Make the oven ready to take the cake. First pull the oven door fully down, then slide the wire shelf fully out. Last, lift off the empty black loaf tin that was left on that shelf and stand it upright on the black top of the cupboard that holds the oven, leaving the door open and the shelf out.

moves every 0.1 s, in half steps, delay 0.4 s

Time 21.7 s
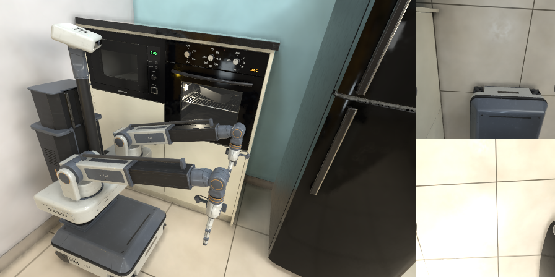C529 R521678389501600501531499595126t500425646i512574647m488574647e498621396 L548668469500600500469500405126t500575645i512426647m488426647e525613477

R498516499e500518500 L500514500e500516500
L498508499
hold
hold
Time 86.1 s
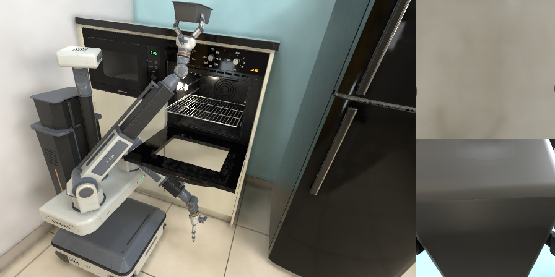C529 R478492520511406533596501471098t500441646i512556647m488555647e458567489 L514806480522597493469500405126t500575645i512426647m488426647e481733491

R449502571496500501500
R449504571494500500500
R447506570494500500500
R447506566493500502500
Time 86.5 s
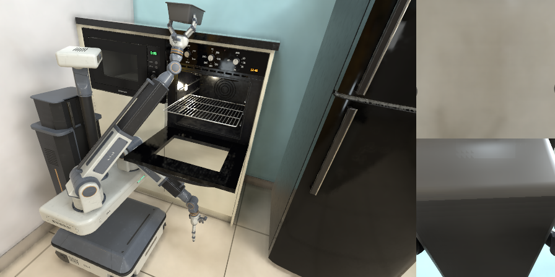C529 R468493536512407536596501472098t500441646i512556647m488555647e449567502 L514806480522597493469500405126t500575645i512426647m488426647e481733491

R453506555495500502500
R462506546496502501500
R480510538496502501500
R492510529496502501500
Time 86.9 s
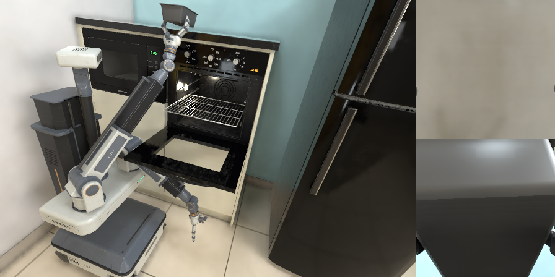C529 R458494552513409540596501471098t500441646i512556647m488555647e440568513 L514806480522597493469500405126t500575645i512426647m488426647e481733491

R503510520496502501500
R505510517
R506508513498502499500
R503506510498502499500
